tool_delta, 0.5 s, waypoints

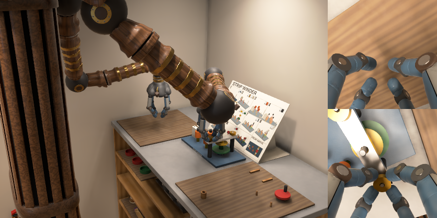R 205 708 1472, -1 100 0, -71 0 -70, 26, tips 0 -23 178, 22 -1 178, 0 22 179, -23 0 178. L -31 719 1786, 0 100 0, -75 0 -66, 33, tips 0 26 178, 27 0 179, 0 -26 178, -27 0 179. Base. Camera 826, 0 36 93, 100 1 0

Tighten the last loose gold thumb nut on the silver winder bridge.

R499500500501500624483t500510494i483502491m499482490r516500491 L500500500t500500500i500500501m500500500r501500500 B500500500
